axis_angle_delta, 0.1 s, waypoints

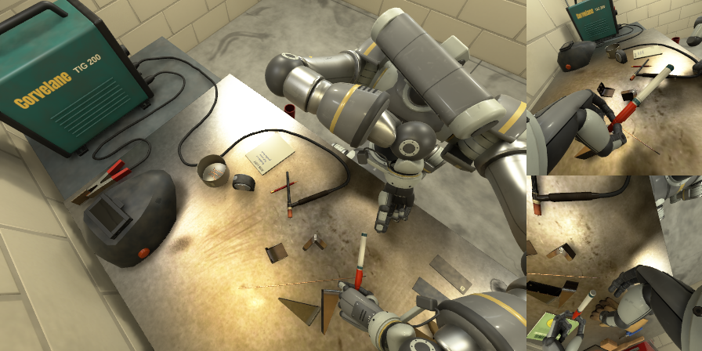R 605 123 194, 85 38 -37, -45 13 -88, 32, tips 13 17 104, 20 62 105, 5 61 105, -8 34 56, -18 33 50. L 734 171 129, -37 -3 -93, -34 93 11, 0, tips 17 -30 90, 16 -46 91, 5 -38 53, -9 -36 47, -18 -35 42. Camera 838 55 745, -24 -35 -90, -70 70 -9

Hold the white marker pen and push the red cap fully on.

right position: 0.0 0.3 -0.4; rotation: 0.13 -0.16 -0.98 6.6; gripper: 3.2; thumb: 0.0 -0.1 0.0; index: 0.0 -0.1 0.0; middle: 0.0 0.0 0.0; ring: 0.0 0.0 0.0; little: 0.0 0.0 0.0
left position: 0.0 0.1 0.1; gripper: 0.1; thumb: 0.2 -1.8 -1.0; index: 0.4 1.6 -1.2; middle: 0.0 0.1 0.1; ring: 0.0 0.0 0.0; little: 0.0 0.0 0.1
